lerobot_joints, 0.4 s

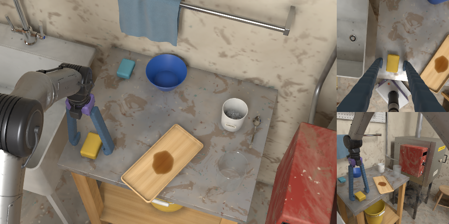R joints 39 41 98 0 41 6, 593 -452 42, 0 0 -100, -71 -71 0, 100. Torso joints 230. Camera -223 -311 1634, 44 -24 -87, -46 -89 1
{"j1.pos": 38.8, "j2.pos": 40.7, "j3.pos": 98.4, "j4.pos": -0.1, "j5.pos": 40.9, "j6.pos": 6.3, "grip.pos": 52, "t1.pos": 229.9}

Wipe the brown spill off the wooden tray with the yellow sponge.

{"j1.pos": 38.8, "j2.pos": 41.3, "j3.pos": 98.9, "j4.pos": -0.1, "j5.pos": 39.5, "j6.pos": 6.3, "grip.pos": 52, "t1.pos": 230.0}
